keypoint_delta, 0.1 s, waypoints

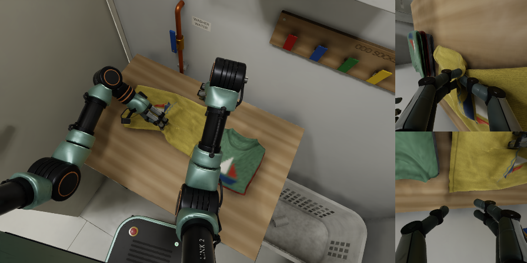R 73 658 401, -1 95 30, -92 -13 38, 46, tips 0 -32 145, 12 31 147, -12 31 147. L -114 764 362, 63 71 -31, -63 71 32, 0, tips 0 5 142, 12 -6 144, -12 -8 145. Base. Camera 1608, 2 91 40, 100 -2 0

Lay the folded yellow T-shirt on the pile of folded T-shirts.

R500500500496500502504501498t500499500i500501500m500501500 L528500497496501494496501492t500480488i500517492m500520489 B500500527
